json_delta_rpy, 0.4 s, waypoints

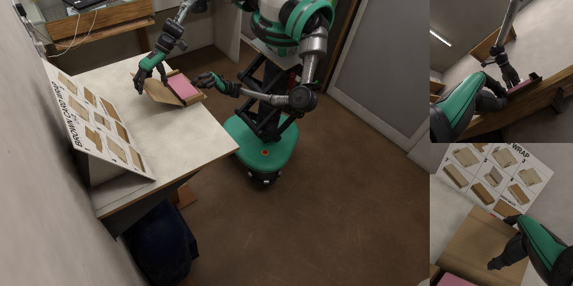R 700 85 1022, 14 14 -98, 99 5 15, 91, tips 15 -6 125, 25 103 124, 6 99 125, -9 40 66, -21 39 59. L 525 77 951, 100 -6 -7, -7 -1 -100, 0, tips 15 -41 124, 24 -53 126, 7 -53 125, -10 -43 56, -22 -41 51. Base. Camera 934 932 1694, -33 -55 -77, -86 52 -1

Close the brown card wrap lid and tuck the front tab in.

{"right": {"position": {"x": -49.4, "y": -3.8, "z": 32.3}, "rotation": {"roll": 0.4, "pitch": -2.9, "yaw": -0.2}, "grip": 0.92, "thumb": {"thumb_x": 0.1, "thumb_y": 0.4, "thumb_z": 0.0}, "index": {"index_x": -1.8, "index_y": -6.6, "index_z": 1.2}, "middle": {"middle_x": -0.1, "middle_y": 0.2, "middle_z": 0.0}, "ring": {"ring_x": 0.0, "ring_y": 0.0, "ring_z": 0.1}, "little": {"little_x": -0.7, "little_y": 0.0, "little_z": -0.7}}, "left": {"position": {"x": 0.2, "y": -0.1, "z": -0.2}, "rotation": {"roll": 0.1, "pitch": 0.1, "yaw": 0.0}, "thumb": {"thumb_x": 2.9, "thumb_y": -24.5, "thumb_z": -10.9}, "index": {"index_x": -3.4, "index_y": 13.6, "index_z": -5.3}, "middle": {"middle_x": -1.5, "middle_y": 9.0, "middle_z": -4.6}, "ring": {"ring_x": -0.2, "ring_y": 0.1, "ring_z": -0.1}, "little": {"little_x": 0.7, "little_y": 0.8, "little_z": 0.4}}, "base": {"forward": -0.2, "left": 0.0, "turn_left": 0.0}}
